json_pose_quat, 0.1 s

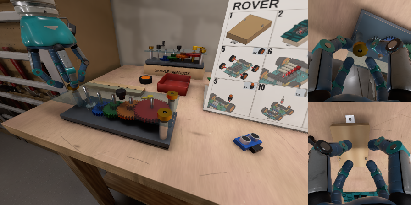R 406 -562 139, 0 0 -100, 62 78 0, 37, tips 0 -25 123, 26 0 123, 0 25 123, -25 0 123. L 300 344 93, 1 -1 -100, 97 -26 1, 32, tips 0 23 123, 23 0 123, 0 -23 123, -23 0 123. Base. Head 26 33. Camera 157 39 197, 75 37 -55, 44 -90 0
{"right": {"position": [0.406, -0.562, 0.139], "rotation": [0.002, -0.330, -0.944, 0.000], "gripper": 0.037, "thumb": [0.000, -0.025, 0.123], "index": [0.026, 0.000, 0.123], "middle": [0.000, 0.025, 0.123], "ring": [-0.025, 0.000, 0.123]}, "left": {"position": [0.300, 0.344, 0.093], "rotation": [0.006, 0.793, 0.609, 0.003], "gripper": 0.032, "thumb": [0.000, 0.023, 0.123], "index": [0.023, 0.000, 0.123], "middle": [0.000, -0.023, 0.123], "ring": [-0.023, 0.000, 0.123]}, "base": [0.000, 0.000, 0.000], "head": [0.454, 0.577]}

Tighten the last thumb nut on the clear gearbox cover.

{"right": {"index": [0.027, 0.000, 0.123], "middle": [0.000, 0.026, 0.123], "ring": [-0.025, 0.000, 0.122]}, "left": {"position": [0.300, 0.345, 0.093], "rotation": [0.004, 0.633, 0.774, 0.000], "thumb": [0.000, 0.022, 0.123], "index": [0.024, 0.000, 0.123], "ring": [-0.022, 0.000, 0.123]}}
